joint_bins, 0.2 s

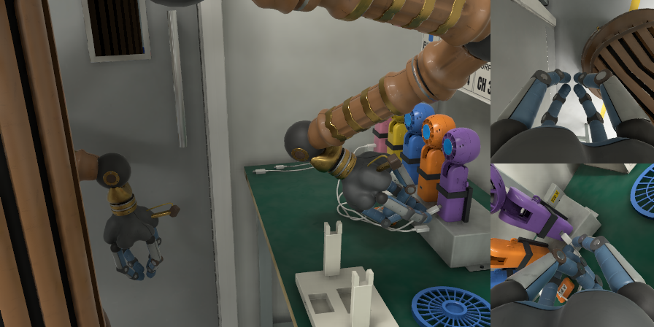R joints 22 80 -134 114 29 -106 -29, 619 -198 887, 64 -54 -55, -42 35 -83, 0, tips 0 35 115, 14 -1 180, 0 -7 139, -7 -1 178. L joints -34 -54 11 127 5 -66 137, 205 281 671, 16 0 -99, 34 -94 6, 16, tips 0 18 179, 18 0 178, 0 -18 179, -17 0 178. Torso joints 422. Base. Camera -193 -755 1386, 52 76 -38, 81 -58 -4

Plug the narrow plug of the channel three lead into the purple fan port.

132 131 129 133 128 134 125 0 128 128 128 128 128 128 128 128 128 128 128 128 128 128 128 128 128 128 128 21 128 128 128 128 128 128 128 128 128 128 128 128 128 128 128 128
